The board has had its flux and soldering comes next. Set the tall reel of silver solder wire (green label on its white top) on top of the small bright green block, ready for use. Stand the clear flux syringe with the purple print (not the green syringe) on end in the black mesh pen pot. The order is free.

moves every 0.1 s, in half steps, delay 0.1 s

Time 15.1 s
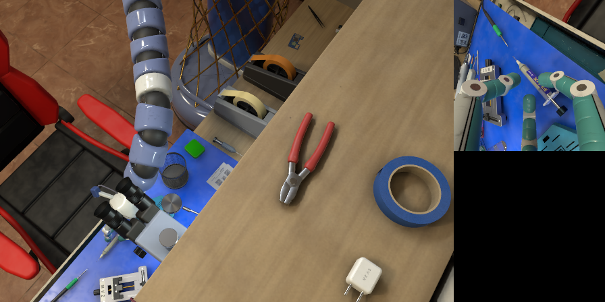C566 R424785310457568441540573555032t500476647i521512647m479512647e451731418

R501522501
Rt500503500i498499500m502499500
R502504504t500504499i497498499m504498499
R503502506t500507497i492496497m508496497
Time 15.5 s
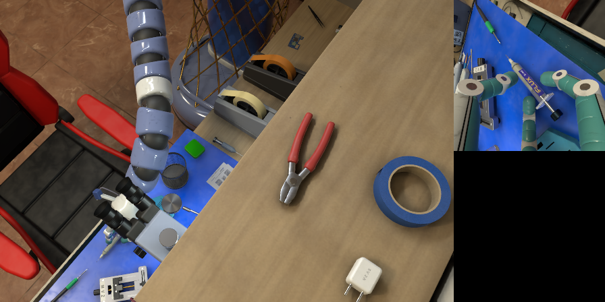C566 R424788310457568441540573555030t500477647i520512646m480512646e451732418

R503504506t500508497i490494496m510494496
R503504506t500499501i501501501m499501501
Rt500500502i500500502m500500502
R502500504t500501502i505503503m496503503
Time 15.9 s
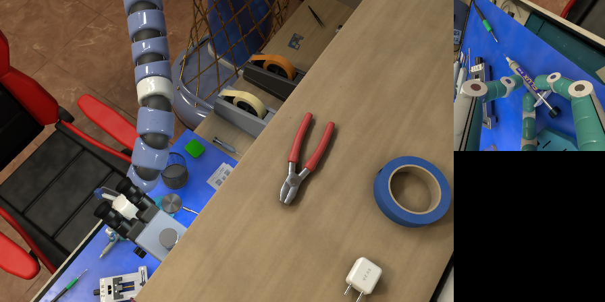C566 R425789311457568441540573555020t500480646i515508645m485508645e451733419

Rt500504501
Rt500501500i501501501m499501501
Rt500503498i495498499m505499499
Rt500506497i491496497m509496497
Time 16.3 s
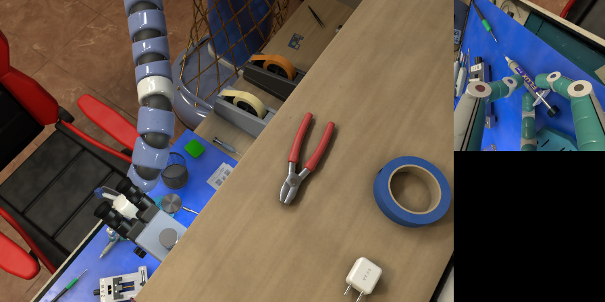C566 R425789311457568441540573555018t500483646i515507646m485507646e451733419

Rt500508496i489495495m511495495
hold
hold
Rt500502500m509498496
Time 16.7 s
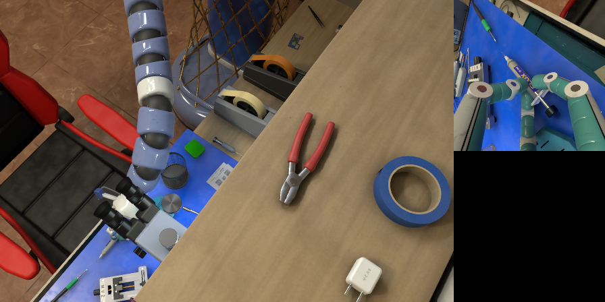C566 R425790311457568441540573555009t500490643i513505645m487505645e451733419

R500494500t500501500i491498496
hold
Rm510498496
hold
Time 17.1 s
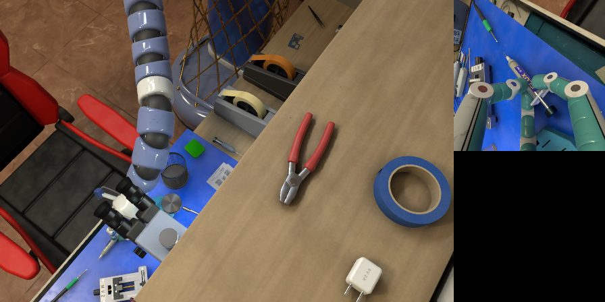C566 R425789311457568441540573555009t500490644i513505645m487505645e451733419

hold
R501492501m509498496
R501484501i492499497m508499497
R501470501t500499500i493500497
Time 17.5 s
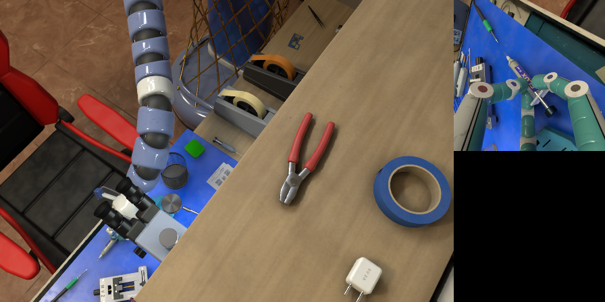C566 R425788311457568441540573555009t500490644i513505645m487505645e451733419

R501460501
R501452501m507499497e504490501
R501450501i494499498m506499497e504486501
R500458503
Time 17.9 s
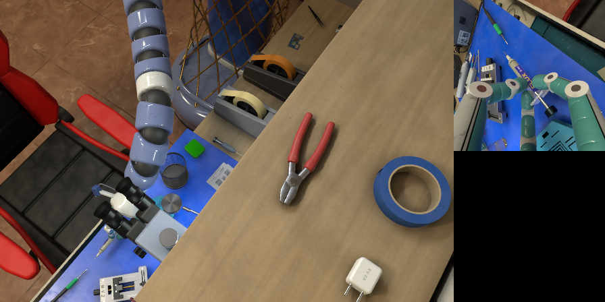C566 R425781311457568441540573555010t500489644i513505645m487505645e451731419

R501466501
hold
R500488500
R500494500
